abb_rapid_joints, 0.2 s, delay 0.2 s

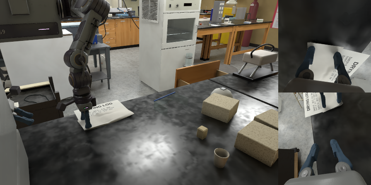R joints 80 40 57 104 14 -8 57, 330 -58 971, 0 71 -71, 100 1 0, 30. L joints 97 8 35 86 36 -10 80, 387 133 931, 0 0 -100, -100 -1 0, 50. Torso joints 735. Base. Camera 1043 4 1362, -78 44 -44, 49 87 0
T_ROB_R: MoveAbsJ [80.3,40.1,56.6,103.5,14.3,-8.4,57.3], vmax, fine, tool0;
T_ROB_R: g_MoveTo 30.1;
T_ROB_L: MoveAbsJ [96.6,7.7,35.4,86.2,36.5,-9.6,80.5], vmax, fine, tool0;
T_ROB_L: g_MoveTo 50.0;
Set_torso [735.5];
Set_base [0.0,0.0,0.0];

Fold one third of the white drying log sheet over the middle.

T_ROB_L: MoveAbsJ [105.5,7.7,27.7,96.1,29.4,-10.2,50.4], vmax, fine, tool0;
T_ROB_L: g_MoveTo 45.0;
Set_base [0.0,0.1,0.0];
